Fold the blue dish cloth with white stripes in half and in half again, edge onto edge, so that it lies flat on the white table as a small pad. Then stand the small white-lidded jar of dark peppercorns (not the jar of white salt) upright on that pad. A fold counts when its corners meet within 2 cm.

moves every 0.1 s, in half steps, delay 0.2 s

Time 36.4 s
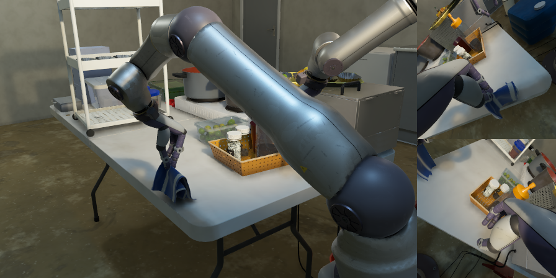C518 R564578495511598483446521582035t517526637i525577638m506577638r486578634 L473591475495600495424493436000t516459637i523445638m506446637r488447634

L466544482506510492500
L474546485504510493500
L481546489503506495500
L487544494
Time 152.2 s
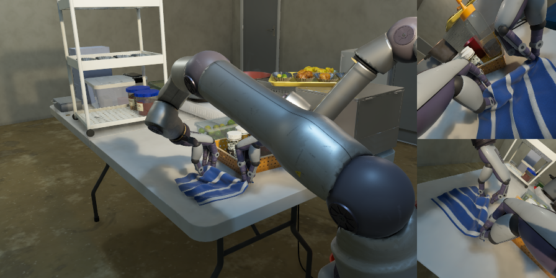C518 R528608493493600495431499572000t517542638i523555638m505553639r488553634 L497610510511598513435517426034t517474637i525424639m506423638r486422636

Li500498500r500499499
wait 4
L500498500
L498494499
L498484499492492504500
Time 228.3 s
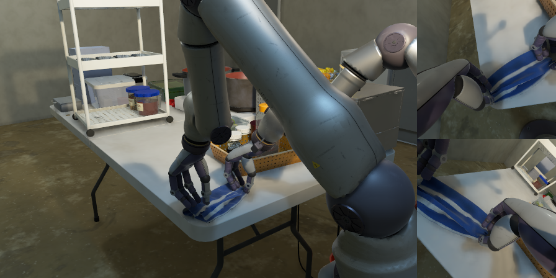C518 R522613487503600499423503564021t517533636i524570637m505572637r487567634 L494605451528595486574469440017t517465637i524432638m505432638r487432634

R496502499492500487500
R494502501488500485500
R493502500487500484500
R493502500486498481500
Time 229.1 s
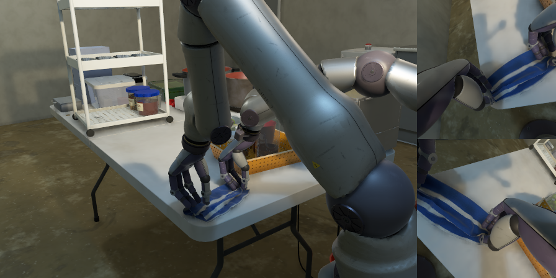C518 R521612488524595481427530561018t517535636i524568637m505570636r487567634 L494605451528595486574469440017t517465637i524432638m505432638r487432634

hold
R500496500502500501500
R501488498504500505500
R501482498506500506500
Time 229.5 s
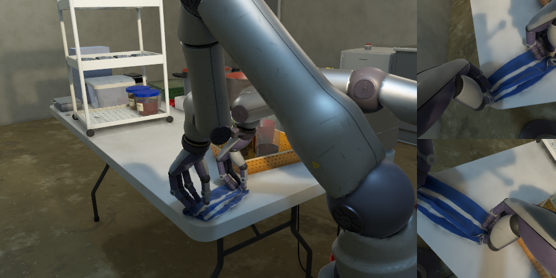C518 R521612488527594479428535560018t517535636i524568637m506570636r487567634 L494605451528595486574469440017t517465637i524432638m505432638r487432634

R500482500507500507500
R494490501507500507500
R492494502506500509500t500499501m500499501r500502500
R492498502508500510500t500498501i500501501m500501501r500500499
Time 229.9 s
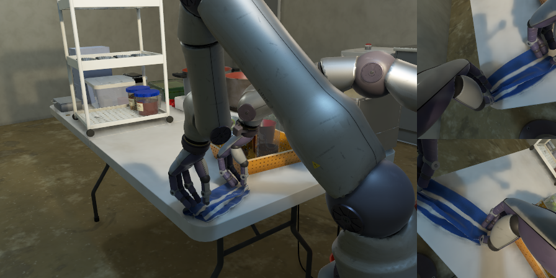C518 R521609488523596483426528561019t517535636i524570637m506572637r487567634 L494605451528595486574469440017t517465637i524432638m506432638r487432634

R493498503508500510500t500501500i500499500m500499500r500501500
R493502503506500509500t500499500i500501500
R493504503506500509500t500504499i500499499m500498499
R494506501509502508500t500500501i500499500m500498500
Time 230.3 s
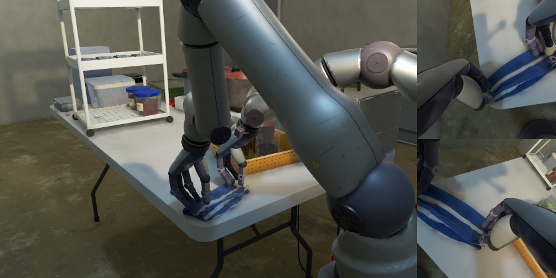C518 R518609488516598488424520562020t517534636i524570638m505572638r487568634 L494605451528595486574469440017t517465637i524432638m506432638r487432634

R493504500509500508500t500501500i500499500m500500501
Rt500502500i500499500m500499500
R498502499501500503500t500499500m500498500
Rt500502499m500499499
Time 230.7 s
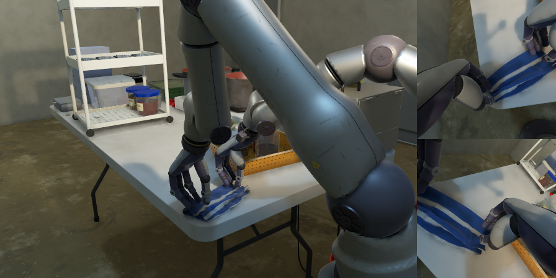C518 R517610489510599494423512563018t517535637i524569637m506570638r487569634 L494605451528595486574469440017t517465637i524432638m505432638r487432634

Rt500498500m500499500
hold
Ri500499501 L499500502
R509494501501500503500 L501504517493498500500
R520486499 L502510533485498497500
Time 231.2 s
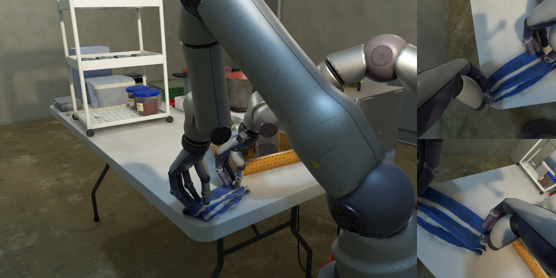C518 R517610488509599494423511563017t517535636i524569637m506568638r487569634 L494605451528595486574469440017t517465637i524432638m506432638r487432634

R530488498502500504500 L505516542479498495500
R533496493504500505500 L505520542478498497500
R532502492504500505500 L509522530484498499500
R524508490501500506500 L506524513
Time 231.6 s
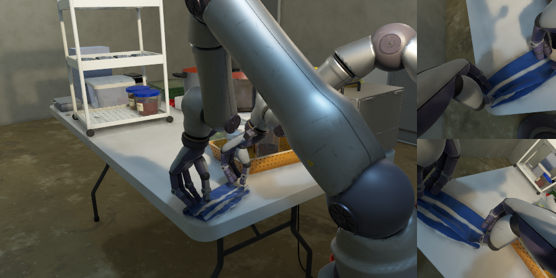C518 R521608488507600495423508564017t517535636i524568638m506568638r487569634 L494607458531592476574461445017t517465637i524432638m505432638r487432634

R514514493 L501524506500500500500
R503516499 L499522502
R499512502 L498514499
L501506498
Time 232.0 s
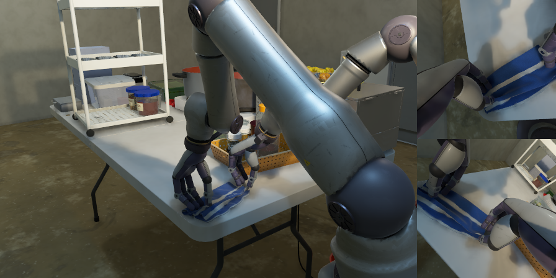C518 R525610487504600497423505564017t517535636i524568638m506568638r487569634 L495613460531590471574458447017t517465637i524432638m505432638r487432634

hold
Li500497501
hold
R495502504 L501504498i500496501
R490504508 Lm500499501
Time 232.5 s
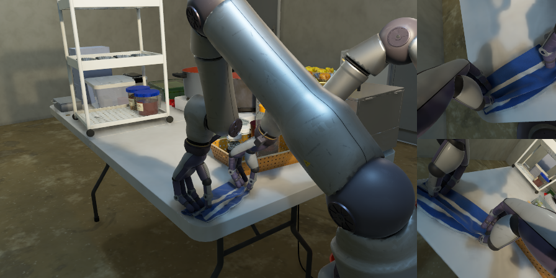C518 R525611487504600497423505564017t517535636i524568638m506568638r487569634 L495613460531591472574458447015t517465637i524435637m506433637r487432634

R488504507 Li500495502
R492502504502500501500 Lm500498501
R494498506503500502500 Li501494502
R496500507503500502500
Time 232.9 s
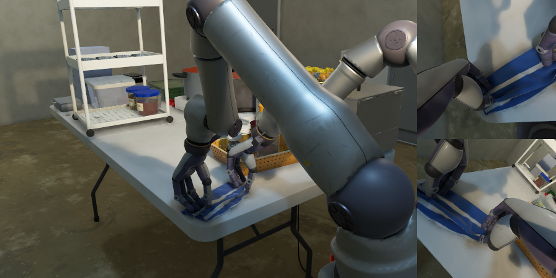C518 R524611488504600496423505564017t517535636i524568638m506568638r487569634 L495613460531591472574458447015t517465637i524435637m506433638r487432634

R494500506502500504500 Li501493501
R494500506
Li501492502m500498501
hold
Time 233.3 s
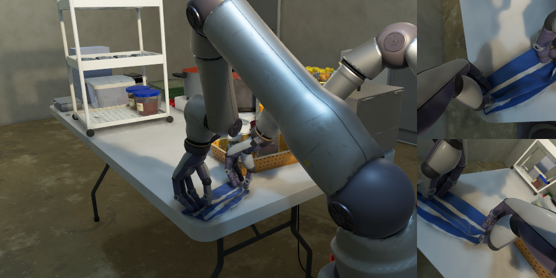C518 R522611489502600499423503564017t517535636i524568638m506568638r487569634 L495613460531591472574458447015t517465637i524435638m505433638r487432634

Lm500497501
Li501492502
hold
R500496500 Li501491502
R500492500
R496494502
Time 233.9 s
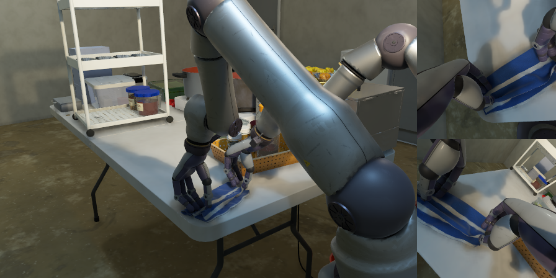C518 R522611490502600499423502564017t517535636i524568638m505568638r487569634 L495613460531591472574458447015t517465637i524434638m505432638r487432634

R495498504 Li501490502
R494502506
R494502506
R493506503 Lm500498500
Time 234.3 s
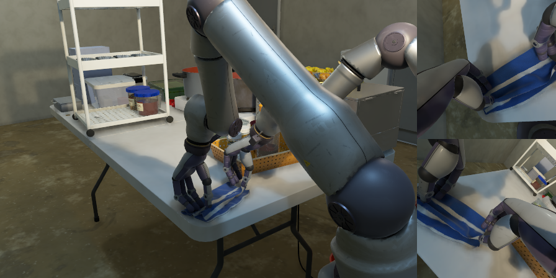C518 R521610490502600498423502564017t517535636i524568638m506568638r487569634 L495613460531591472574458447016t517465637i524434638m505432638r487432634

R492506504 Li501490502
R494506506
R495506504502500501500 Li501489502
R495508504
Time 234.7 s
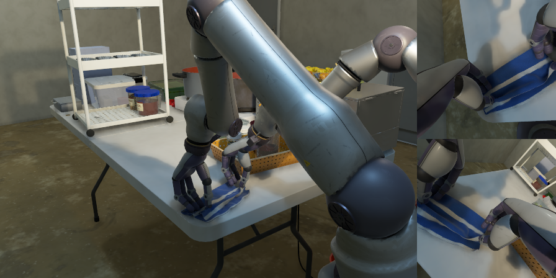C518 R520611491502600498423502564017t517535636i524568638m506568638r487569634 L495613460531591472574458447016t517465637i524433638m506432638r487432634

R495508504503500502500 Lm500499501
hold
hold
hold
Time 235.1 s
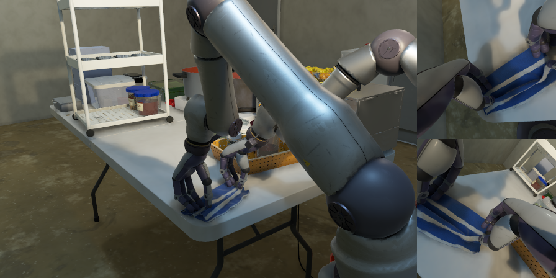C518 R519612492501600500423501564017t517535636i524568638m506568638r487569634 L495613460531591472574458447016t517465637i524433637m506431637r487432634

R500502500
hold
Li501489503m500499501
hold
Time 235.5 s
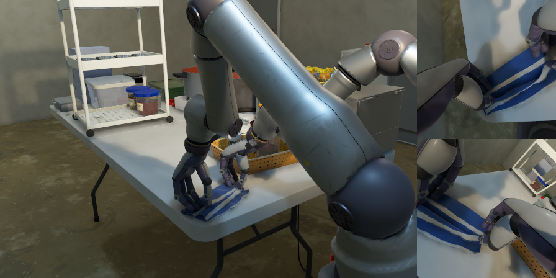C518 R519613492500600500423500564017t517535636i524568638m505568638r487569634 L495613460531591472574458447016t517465637i524433637m506432638r487432634

R500502500
R500506500t500500501
R500508500
R500508500
Lm500499500
Lm500500499
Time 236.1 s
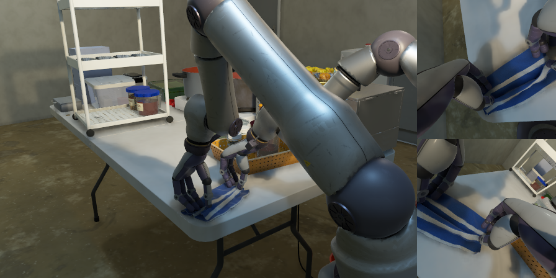C518 R519613492500600500423500564016t517535637i524568638m505568638r487569634 L495613460531591472574458447016t517465637i524433638m505432638r487432634

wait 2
R501508498t500494500i500504500m500504500r500504500 Li501488502
R505508496499500502500t500489500i501508500m500508500r499508500
R505508496t500487500
R505508496502500501500t500487500 Li501488502
R504508498t500489500
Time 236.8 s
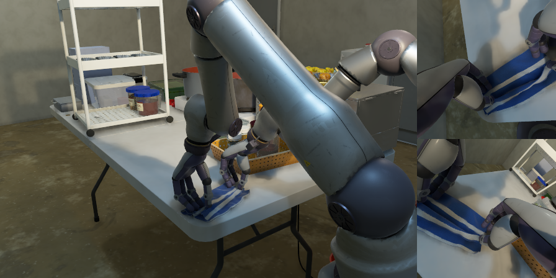C518 R519613491500600500423500564022t516534636i524572638m505572638r486573634 L495613460531591472574458447016t517465637i524433638m505432637r487432634

Rt500492501
hold
Rt501499501i500497499m500499500r500496500
Rt501506500i500494499m500498500r501493500
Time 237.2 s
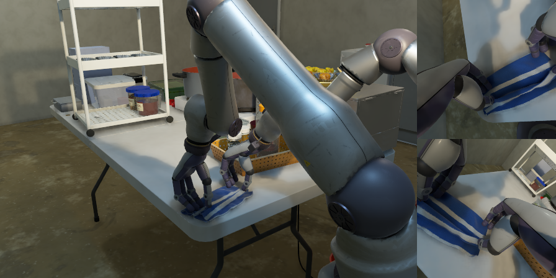C518 R520613491500600501423499564034t516525636i525575638m506576638r486577634 L495613460531591472574458447016t517465637i524433638m506432637r487432634

Rt501511498i499492498m500497499
R500506500t501511498m500497499
Rt501507499m500497499r500498500
Rt500500501m500499500r500498500
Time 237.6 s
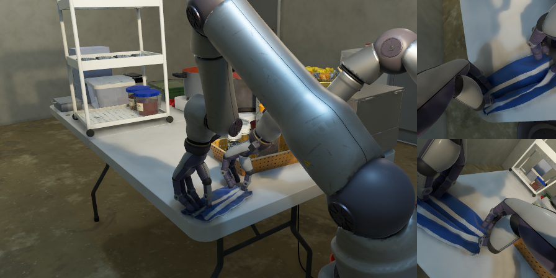C518 R520613491500600501423499564022t517532635i524568637m506574637r487570634 L495613460531591472574458447016t517465637i524433638m506432637r487432634

Rt500496502i500501501r500498500
Rm500500501r500498500
Rr500498500
Rt500495502m500499501r500498500
Rr500498500
Rm500499500
Ri500499501m500499500r500498500
hold
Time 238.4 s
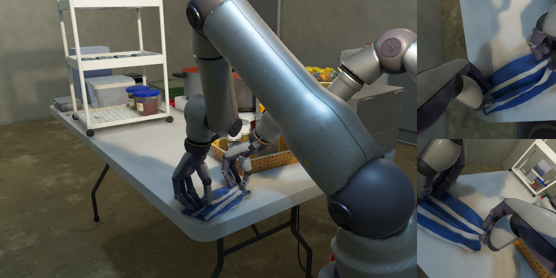C518 R520613491499600501423499564018t517535636i524568637m506571638r487565634 L495613460531591472574458447016t517465637i524433638m506432637r487432634

Rm500499500
R499508502498500499500t499497501i500499500m500498500r500499500 Li501488503
R499508502496500495500r500499500
R499508504494500494500r500499500
R499508504494500491500i500499500r500499500
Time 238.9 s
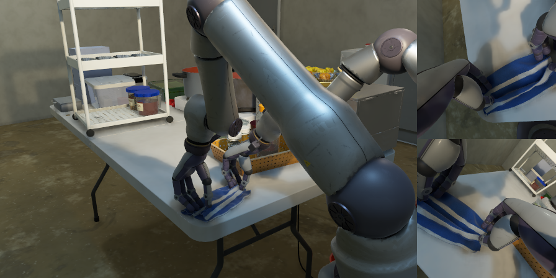C518 R520613491500600501423499564017t517535636i524567638m506570638r487564634 L495613460531591472574458447016t517465637i524433638m505432637r487432634

R499510504494500491500t500498500m500499500r500499500 Li501487502
R499510502494500491500
R499512497496500492500r500499500
R501512496497500493500
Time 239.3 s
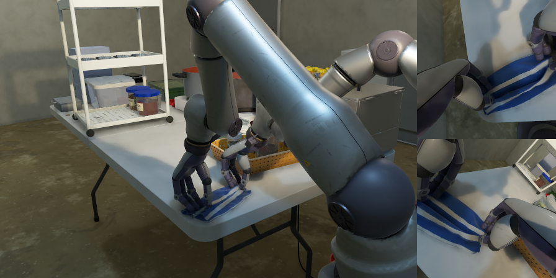C518 R520613491504600496423506563017t517533636i524565638m506568637r487562634 L495613460531591472574458447016t517465637i524433638m505432637r487432634

hold
hold
hold
R507510500502500501500t500499501i500503501m500503501r500502500
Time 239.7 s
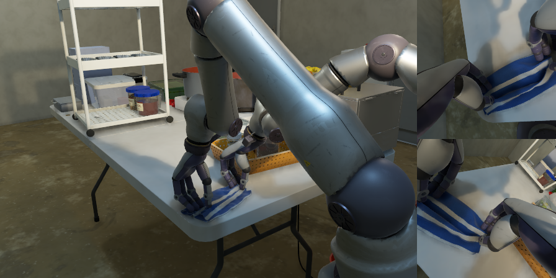C518 R520613491507600494423510563016t517533636i524564637m506567637r487561634 L495613460531591472574458447017t517465637i524432638m506432637r487432634

R509510494504500505500t500494501i501510501m500509501r499510501
R511510491504500505500t500488501i502518501m500515501r498518500
R511512488t500487500i502519500m500515500r498520500
R509512489501500503500t500489499i502517500m500513500r499513499
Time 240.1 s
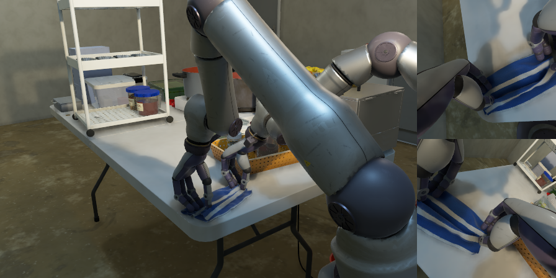C518 R520613491505600496423507564020t517531637i524565638m505569637r487565634 L495613460531591472574458447017t517465637i524432638m505432637r487432634

R508512491i501514500m500510500r499507499
R509510494499500502500t500498500i501511501m500508501
R509510494499500502500i501509501r500501500
R509510494500500500500t500501501
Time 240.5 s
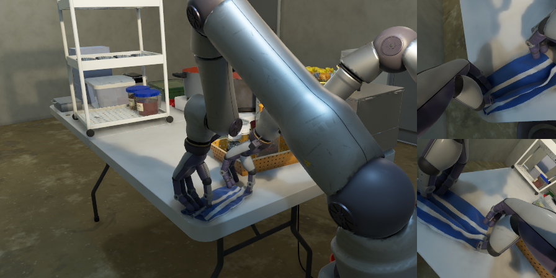C518 R522613489503600498423503564050t517518636i525583637m506585637r485584634 L495613460531591472574458447017t517465637i524432638m506432637r487432634

R509510494t500505500i500501500m500501500r500497500 Li501488502
R506510494498500499500i500498500m500499500
R506510494i500496500m500498500
R505510496498500499500
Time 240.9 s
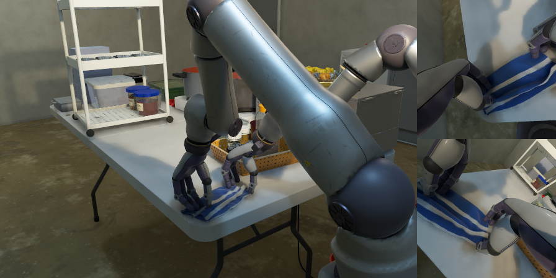C518 R523613488501600500423501564055t517519637i526589638m506590638r485585634 L495613460531591472574458447017t517465637i524432638m506432637r487432634

Rm500498500
hold
Li501488503
R505508496
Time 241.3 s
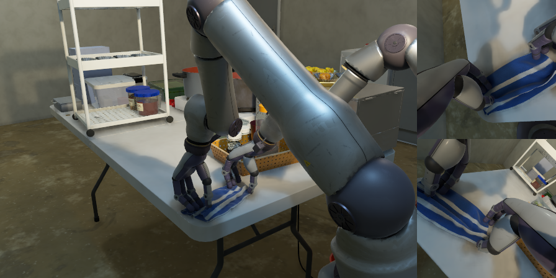C518 R523613488501600500423501564049t517522637i526587638m506588637r485583633 L495613460531591472574458447017t517465637i524432638m506432637r487432634

R505502496
R504494498
R501494498m500499500r500499500
Rt500501500i500499500
hold
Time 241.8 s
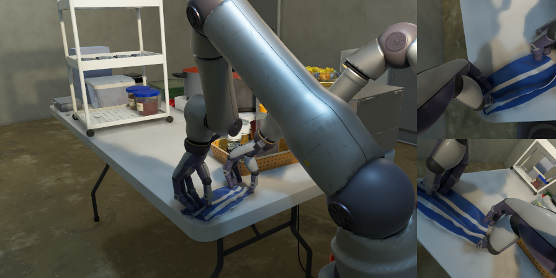C518 R524613488501600499423502564048t517522637i526586638m505588637r485583633 L495613460531591472574458447016t517465637i524432638m506432637r487432634

Rr500499500
R500498500t500502500i500498500m500499500
R500490500t500510498i500494499m500496499
R499484502t501519496i499489498m500493499r500499500
R497488501t502524494i499486498m500491499r500498500 Li501488502
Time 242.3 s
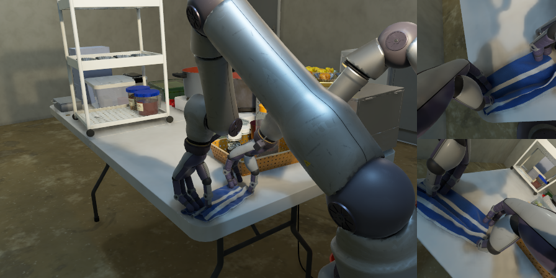C518 R524612488502600499423502564046t517523637i526584638m506587637r486581633 L495613460531591472574458447016t517465637i524433638m506432637r487432634

Rt499494502i500502501m500500501
R497500501498500499500t499491504i500501502m500498502r501494500
R494502501t499492503i500500501m500493501r500496500
Rt500500501m500489500r500496500
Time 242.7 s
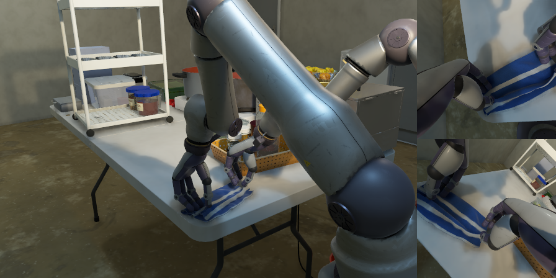C518 R523610488502600499423502564018t518542633i524573636m506579637r486579633 L495613460531591472574458447016t517465637i524433638m505432637r487432634

R496502499499500497500i500495500m500494500r500496500
Rm500497500r500496500
Rt500502499i500499500r500496500
Rt501512497i500495499m500495499 Li501487502
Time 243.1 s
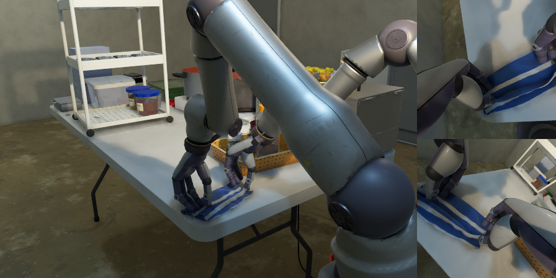C518 R523610488503600498423503564023t517533637i524573638m505571638r486574633 L495613460531591472574458447016t517465637i524432638m505432637r487432634

Rt499500500i500499500m500499500
R500500500t499497501 L500500500500500500500
hold
Li501490502
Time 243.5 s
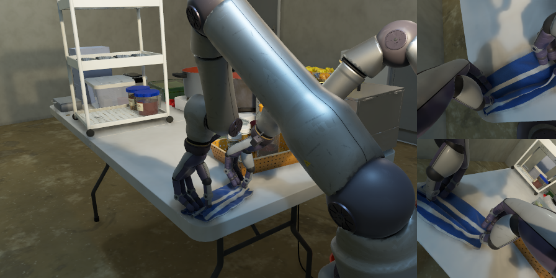C518 R522610488503600498423504564012t517539635i524568637m505568637r487570633 L495613460531591472574458447017t517465637i524432638m505432637r487432634

Li501492502
Li501493502
R499502502 Li501494501
R497504505 L501508498
R493506507 L501510498i500495501
R492508509 L501512498
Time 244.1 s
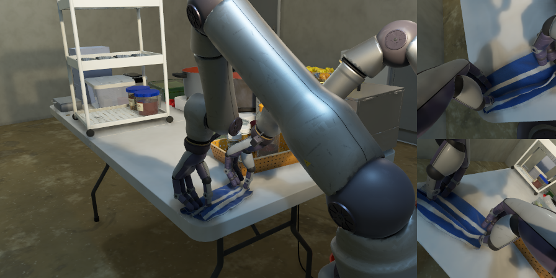C518 R522611488503600498423504564019t516534637i524570638m505569638r487570633 L495612461531591472574459447018t517465637i524429639m505432637r487432634

R491508506 Li500495502
R495508504
R496508502
R498508503
